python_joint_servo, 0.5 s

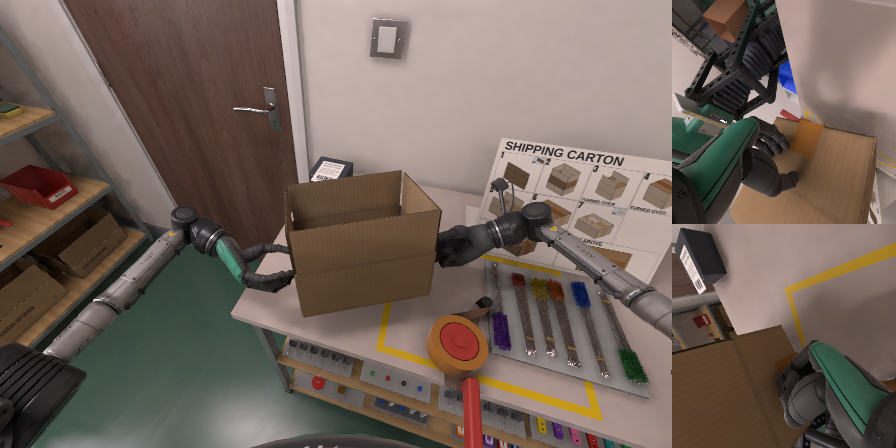R joints 35 46 -42 66 -61 75 -120, 481 -190 963, -20 98 8, 32 15 -94, 0, tips 22 44 80, 17 50 125, 6 44 74, -10 40 66, -22 38 60. L joints 29 30 -29 67 -69 100 -31, 431 100 961, 18 -98 0, 88 16 44, 35, tips 15 -22 125, 21 -72 125, 3 -72 126, -12 -73 122, -28 -74 109. Torso joints 374. Base. Head 0 45. Camera 91 0 1433, 69 0 -72, 0 -100 0
right.servo_j([0.608, 0.794, -0.727, 1.148, -1.072, 1.311, -2.086])
right.gripper.move(0.000)
right.move_thumb(0.022, 0.044, 0.080)
right.move_index(0.017, 0.050, 0.125)
right.move_middle(0.006, 0.044, 0.074)
right.move_ring(-0.010, 0.040, 0.066)
right.move_little(-0.022, 0.038, 0.060)
left.servo_j([0.511, 0.520, -0.508, 1.177, -1.202, 1.745, -0.543])
left.gripper.move(0.035)
left.move_thumb(0.015, -0.022, 0.125)
left.move_index(0.021, -0.072, 0.125)
left.move_middle(0.003, -0.072, 0.126)
left.move_ring(-0.012, -0.073, 0.122)
left.move_little(-0.028, -0.074, 0.109)
torso.move(0.374)
base.move(0.000, 0.000, 0.000)
head.move(0.000, 0.786)

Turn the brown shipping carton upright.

right.servo_j([0.596, 0.775, -0.733, 1.129, -1.080, 1.286, -2.102])
right.move_middle(0.006, 0.043, 0.074)
right.move_ring(-0.009, 0.040, 0.067)
right.move_little(-0.022, 0.039, 0.060)
left.servo_j([0.472, 0.555, -0.512, 1.277, -1.315, 1.626, -0.744])
left.gripper.move(0.037)
left.move_thumb(0.015, -0.020, 0.125)
left.move_index(0.021, -0.072, 0.126)
left.move_middle(0.004, -0.073, 0.126)
